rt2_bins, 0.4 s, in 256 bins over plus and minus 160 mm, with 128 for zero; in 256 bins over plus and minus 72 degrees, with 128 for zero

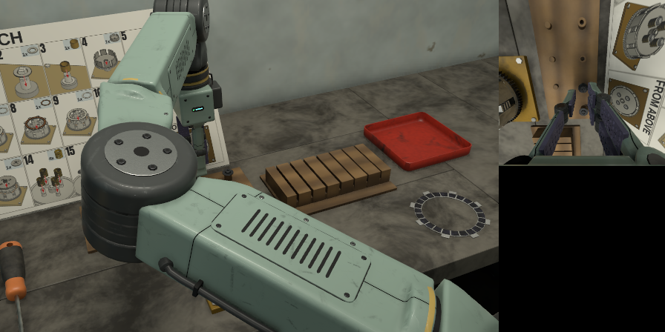R 823 11 61, -1 0 -100, 98 -18 -1, 20. Base. Camera 167 286 538, 71 -41 -57, -51 -86 -3

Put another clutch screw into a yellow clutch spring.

0 130 128 120 128 128 128 221 128 128 128
